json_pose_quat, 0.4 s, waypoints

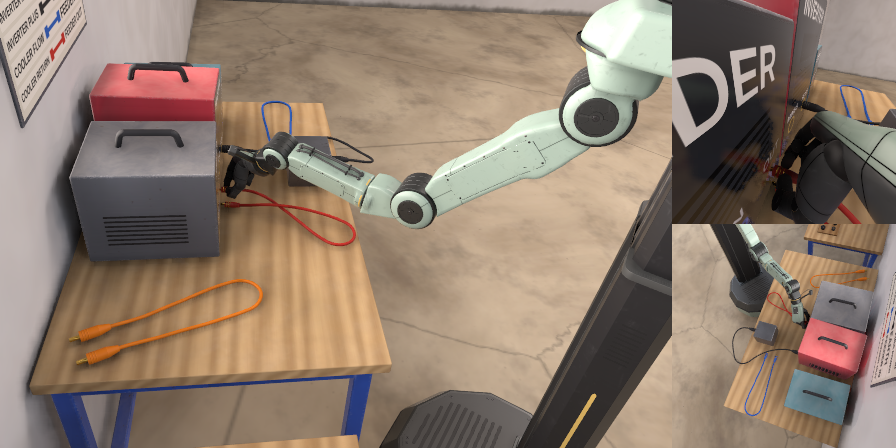R 865 51 854, 35 33 -88, 67 -74 -1, 1, tips 20 41 129, 25 69 132, 8 54 76, -13 52 67. Base. Camera 38 995 1725, 36 -70 -61, -85 -52 8
{"arm": {"position": [0.865, 0.051, 0.854], "rotation": [0.093, -0.905, -0.346, -0.231], "gripper": 0.001, "thumb": [0.020, 0.041, 0.129], "index": [0.025, 0.069, 0.132], "middle": [0.008, 0.054, 0.076], "ring": [-0.013, 0.052, 0.067]}, "base": [0.000, 0.000, 0.000]}

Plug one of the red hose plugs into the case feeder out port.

{"arm": {"position": [0.873, 0.058, 0.854], "rotation": [0.092, -0.903, -0.348, -0.233], "gripper": 0.000, "thumb": [0.024, 0.061, 0.117], "index": [0.028, 0.049, 0.118], "ring": [-0.013, 0.052, 0.068]}, "base": [0.000, 0.000, -0.001]}
